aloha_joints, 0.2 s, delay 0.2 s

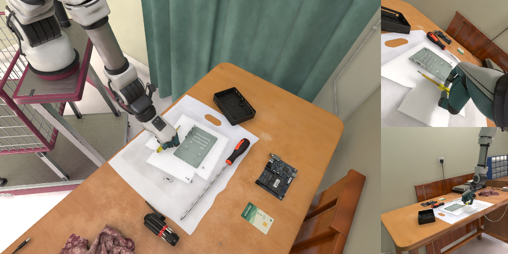R joints 51 39 10 131 8 -28 -12, 665 -434 22, 0 0 -100, 76 -65 0, 3, tips 18 33 106, 19 57 108, 6 45 62, -10 43 56. Camera 665 -854 692, 11 58 -81, 99 -12 5
[0.882, 0.687, 0.168, 2.289, 0.135, -0.480, -0.216, 0.03, 0.018, 0.033, 0.106, 0.019, 0.057, 0.108, 0.006, 0.045, 0.062, -0.010, 0.043, 0.056]

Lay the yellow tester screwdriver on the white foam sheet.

[0.872, 0.699, 0.166, 2.288, 0.142, -0.492, -0.215, 0.00, 0.018, 0.038, 0.105, 0.020, 0.052, 0.104, 0.006, 0.045, 0.062, -0.010, 0.043, 0.056]
